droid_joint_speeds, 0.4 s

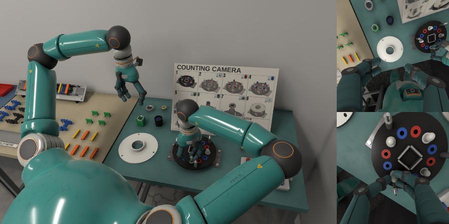R joints 119 59 -75 119 -81 89 -66, 428 -87 59, 1 0 -100, 88 -47 1, 4, tips 0 -11 145, 12 9 146, -12 12 146. L joints 153 71 -86 107 -53 99 -20, 416 141 261, 0 0 -100, 0 -100 0, 52, tips 0 35 146, 12 -34 147, -12 -34 147. Torso joints 360. Base. Camera -59 -406 789, 59 48 -65, 57 -82 -9

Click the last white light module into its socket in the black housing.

[-0.01, -0.01, -0.01, 0.00, -0.02, -0.01, 0.00, 1.00, 0.000, 0.014, -0.007, 0.000, -0.006, -0.002, 0.000, -0.012, -0.005, 0.00, 0.00, 0.00, 0.00, 0.00, 0.00, 0.00, 0.59, 0.000, 0.000, 0.000, 0.000, 0.000, 0.000, 0.000, 0.000, 0.000, 0.000, 0.000, 0.000, 0.000]
